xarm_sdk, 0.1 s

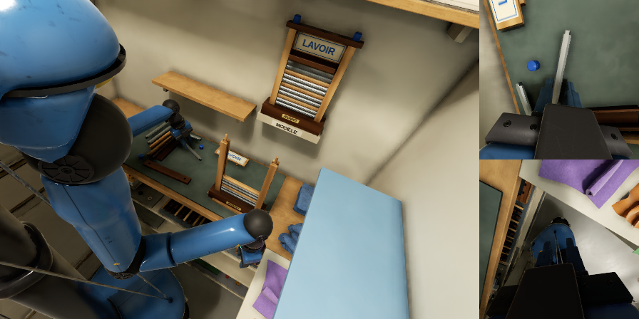R 321 -385 981, 0 0 -100, -58 -82 0, 26. L 563 207 918, 25 -19 -95, -96 6 -26, 24. Base. Camera 39 -481 1696, 59 40 -70, 67 -73 15
right.set_servo_cartesian([320.6, -385.0, 981.3, -180.0, 0.2, -35.2])
right.set_gripper_position(238)
left.set_servo_cartesian([562.7, 206.8, 918.4, -164.6, -9.7, -96.4])
left.set_gripper_position(219)
base.move(0.0, 0.0, 0.0)

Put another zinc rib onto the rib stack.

right.set_servo_cartesian([320.3, -385.2, 981.3, -179.9, 0.2, -35.2])
left.set_servo_cartesian([566.5, 203.3, 907.2, -164.6, -9.7, -96.4])
base.move(0.1, 0.0, 0.0)
